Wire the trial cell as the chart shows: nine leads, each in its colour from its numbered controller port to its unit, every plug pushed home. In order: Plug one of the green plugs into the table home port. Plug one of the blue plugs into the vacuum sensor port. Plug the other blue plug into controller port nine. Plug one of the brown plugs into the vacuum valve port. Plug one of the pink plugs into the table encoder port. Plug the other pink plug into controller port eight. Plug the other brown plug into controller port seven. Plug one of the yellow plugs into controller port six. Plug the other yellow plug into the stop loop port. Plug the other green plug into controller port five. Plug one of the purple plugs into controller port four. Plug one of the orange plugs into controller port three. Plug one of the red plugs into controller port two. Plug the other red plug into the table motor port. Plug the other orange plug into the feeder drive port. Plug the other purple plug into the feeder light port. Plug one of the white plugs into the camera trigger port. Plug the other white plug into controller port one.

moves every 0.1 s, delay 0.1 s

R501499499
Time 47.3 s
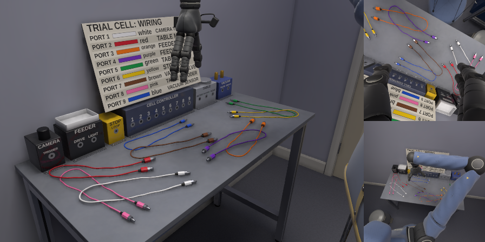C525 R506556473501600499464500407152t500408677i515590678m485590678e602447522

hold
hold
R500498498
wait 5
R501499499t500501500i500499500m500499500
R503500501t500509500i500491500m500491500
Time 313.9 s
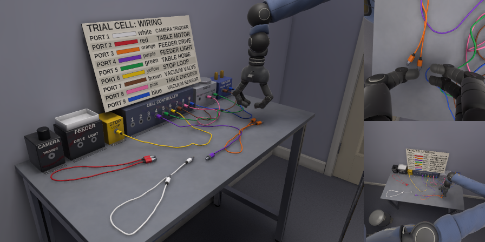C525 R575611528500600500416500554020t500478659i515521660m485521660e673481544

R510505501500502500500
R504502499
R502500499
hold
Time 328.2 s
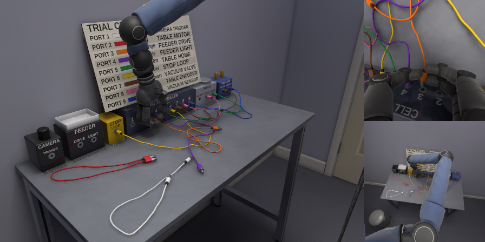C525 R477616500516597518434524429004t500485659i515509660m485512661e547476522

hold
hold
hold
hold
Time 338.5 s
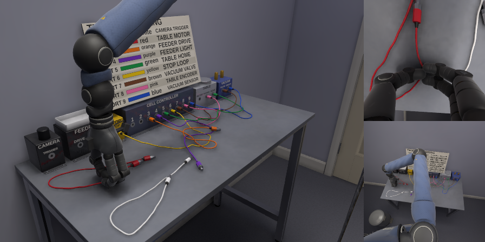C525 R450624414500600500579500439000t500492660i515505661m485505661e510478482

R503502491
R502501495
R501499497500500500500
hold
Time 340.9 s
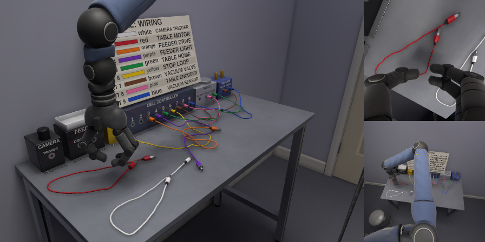C525 R453608422500600501600500496020t500478658i515521660m485520660e514459486

R516494519500456499500e509478508
R516498519500456499500e508479506
R517499518500455499500e507480504
R517498518500456499500e507481504
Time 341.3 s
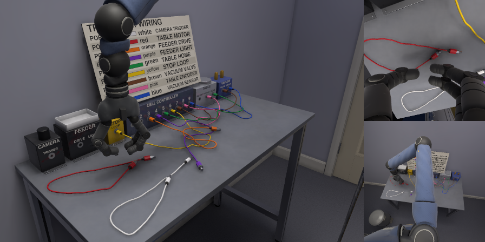C525 R460607431500600500580500560020t500478658i515520660m485520660e518448489

R517498519500456500500e507482503
R518499519500456500500
R517498520501455499500
R517499519501457499500e512500516
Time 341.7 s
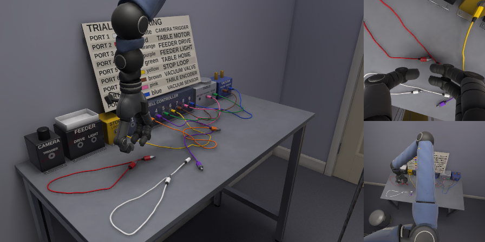C525 R467607440500600500524500597020t500478658i515520660m485520660e521439490

R517501518500461499500e521522535
R516506517500467499500e523532539
R513508515500474500500e519530530
R510509510500483500500e513526520
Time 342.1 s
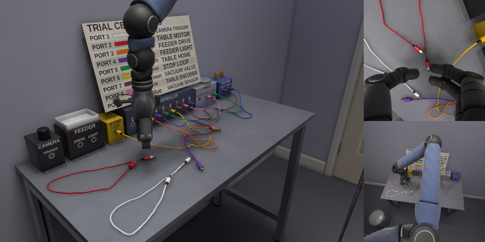C525 R474610448500600500473500596020t500478658i515520660m485520660e530449504

R507508505501491500500e508521513
R504505502501496500500e505517509
R502503500e504515507
Re503510505
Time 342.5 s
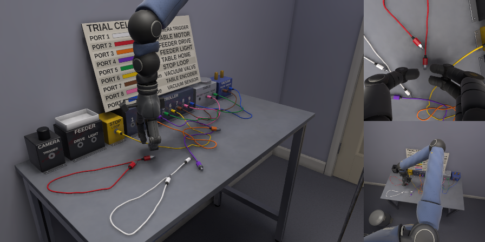C525 R476613450500600500465500594020t500478658i515520660m485520660e534456509

hold
R500498499500500500500
hold
R500499498
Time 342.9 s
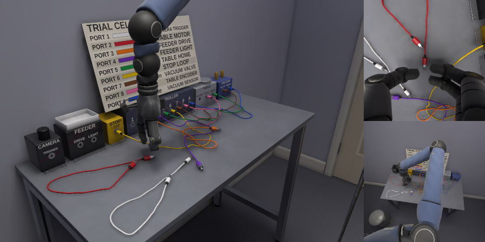C525 R476613450500600500465500594020t500478658i515520660m485520660e534457510

R496506497500499500500e499517500
R490514496500498500500e498530501
R490519496500498500500e496531500
R491517497
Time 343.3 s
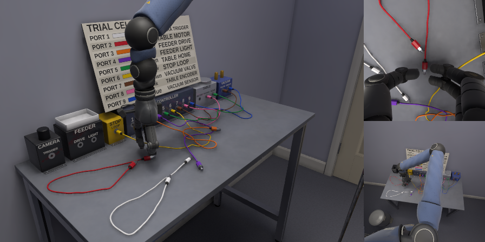C525 R472618449500600500462500593020t500478658i515520660m485520660e533465510

R497516497
R500512498
R501507499
R501505499
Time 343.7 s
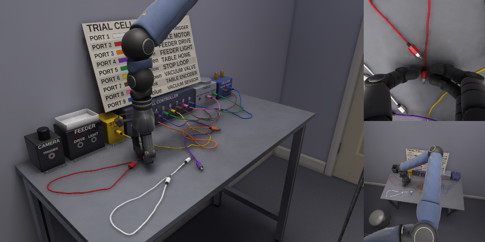C525 R471624449500600500462500593020t500478658i515520660m485520660e531470508

hold
R500500499
R500499499
hold
R501499499
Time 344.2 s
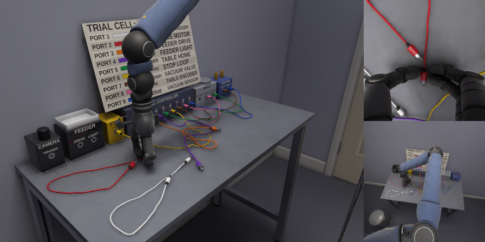C525 R471626449500600500462500593020t500478658i515520660m485520660e531471508

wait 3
Rt500505500i500495500m500495500
R500499498500499500500
Rt500505500i500495500m500495500
Rt500503500i500495500m500495500
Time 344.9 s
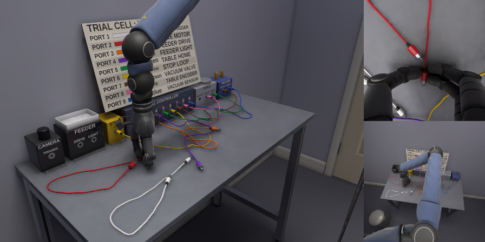C525 R471626448500600500461500592011t500482658i515516660m485516660e531471508

Rt500498500i500495500m500500499
Ri500495500m500500499
Ri500495500
Ri500495500
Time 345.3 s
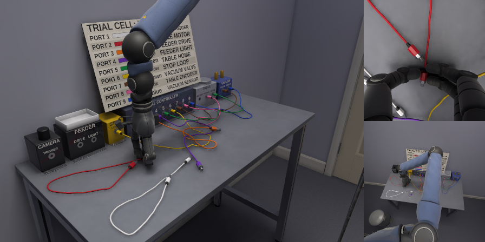C525 R471626448500600500462500592010t500481659i515511660m485516660e531471508

Rt500504499i500498499m500498499
Rt500510495i500494496m500493497
R501497499t500514493i500491494m500490495
R500496499t500513493m500490495
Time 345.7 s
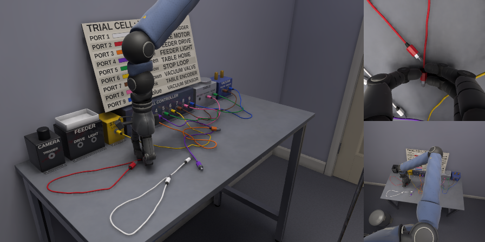C525 R471625448500600500462500592006t500483658i515509660m485514659e531471508

R500495499t500513493m500490495
R501495499i500490494m500489495
R501493499t500512493
R501490499t500513493i500489494m500489495
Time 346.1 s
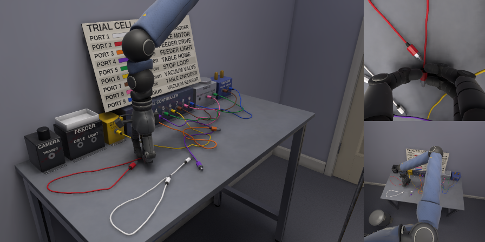C525 R471624449500600500462500592005t500484658i515509660m485514659e532470509

R502486500501502500500m500488495
R503484501501506500500t500514492i500488493m500488494
R505483503500522500500i500487493m500487494e518519518
R507483506500538500500t500515491i500487492e525528525
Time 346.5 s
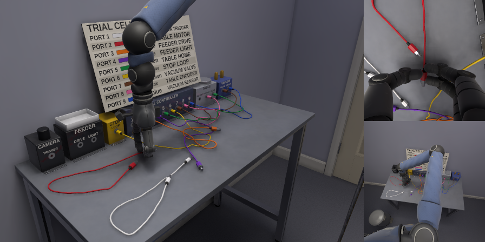C525 R472617449500600501476499597004t500485658i515509660m485514660e536470513

R508487508500543500500t500516490i500486492m500486493
R506489505500541500500
R505491504500539500500t500517489i500485491m500485492
R505491505500539500500
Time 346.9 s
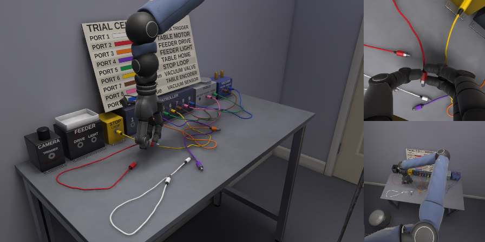C525 R475613453500600500539500592004t500485658i515509661m485514660e543476519

R505492506501538500500
R505492506501538500500
R505493506500538500500e511503508
R505493507500538500500
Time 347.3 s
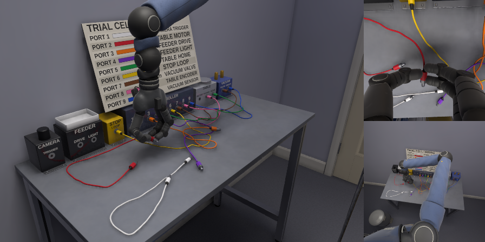C525 R477610456500600500584500555004t500485658i515509661m485513660e548478523

R504492507501538500500
R504493507501538500500
R504493508500538501500
R503494508500538501500e511506507
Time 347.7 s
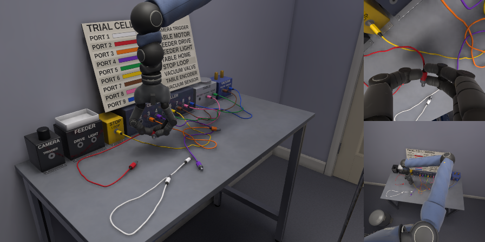C525 R478607460500600500600500499004t500485658i515509661m485513660e553481526

R502494509500538500500e508504505
R501494509500538500500e508505505
R502496509501538500500e506499504
R501495509501538500500
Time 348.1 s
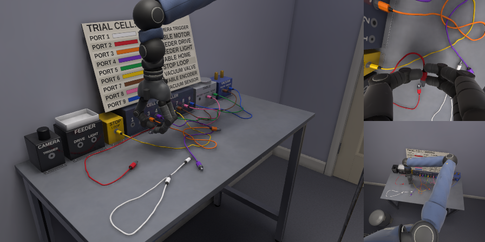C525 R479605464500600500583500444004t500485658i515509661m485513660e556481528

R501495509500538500500e504495503
R501497510500538501500e506497504
R501497510501538501500e507504504
R501498509500538500500e507507504
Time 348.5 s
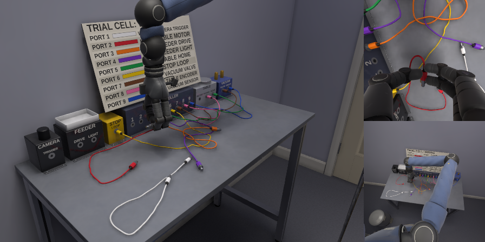C525 R479604469500600501537501407004t500485658i515509661m485513660e559480530

R501500509501538500500e502501501
R500502509503538500500e498497499
R499501508504538500500e493490496
R501503508504538500500
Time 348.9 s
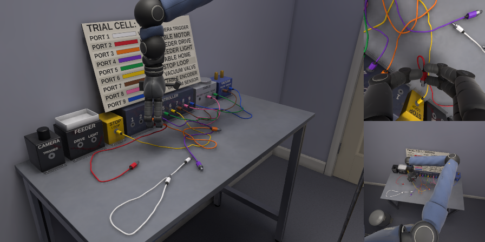C525 R479606473502600503480504402004t500485658i515509661m485513660e558479530

R499502511505538499500
R500509514506538497500e481492489
R498511516507527496500e475488485
R496511515507511495500e475493483
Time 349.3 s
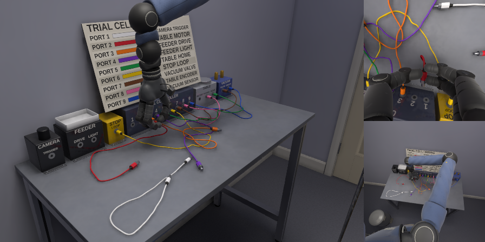C525 R478609480509599510434513426004t500485658i515509661m485513660e551476525

R496513514507502494500e473495481
R492510515507499495500e473494480
R491507513505499496500e480501485
R491503511e489502492
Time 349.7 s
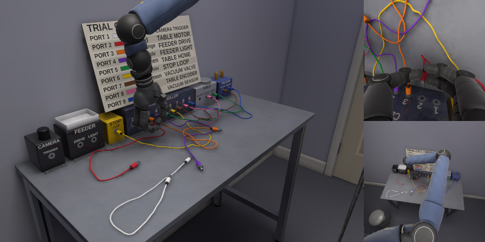C525 R475614487516597518435524428004t500485659i515509661m485513660e541474518

R493502508
R493499506
R494499504
R495499503
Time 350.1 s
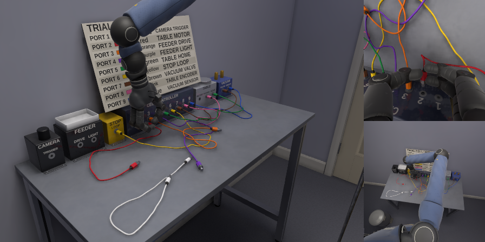C525 R472615491517597518435525428004t500485659i515509661m485513660e540475516

R497499502
R497498502
R498498501
R499498500
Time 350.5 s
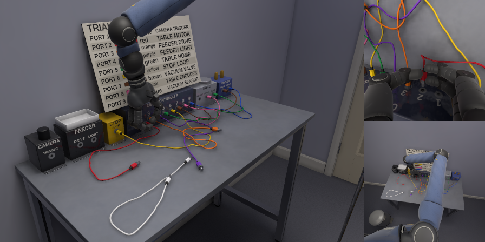C525 R470616492517597518435525428004t500485659i515509661m485513660e539475516

R500498500
hold
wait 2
R499499500500501500500
R498500502499501499500
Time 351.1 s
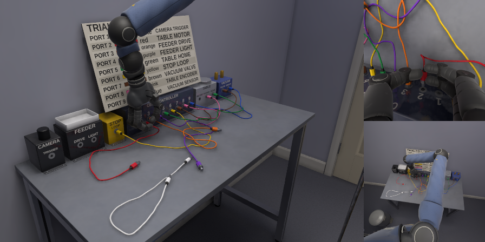C525 R470615492517597518435525428004t500485659i515509661m485513660e539475516

R498500503
R497499503
R497498502
R497498502
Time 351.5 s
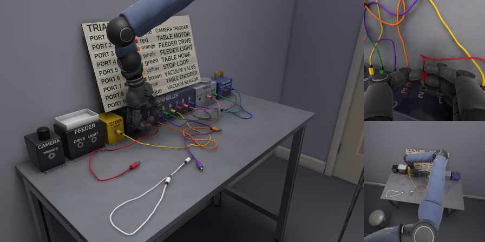C525 R468616494518597517434525429004t500485659i515509661m485513660e538476515

R496498502
R496498503
R496497504
R496497504
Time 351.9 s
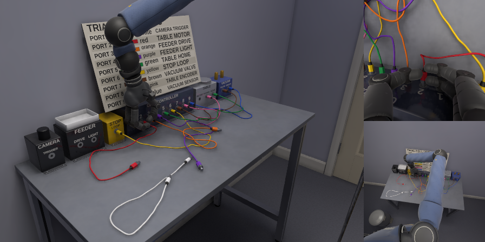C525 R467616495518597517434525429004t500485659i515508661m485514660e538476515

R495497504
R494497505
R493497506
R493497506
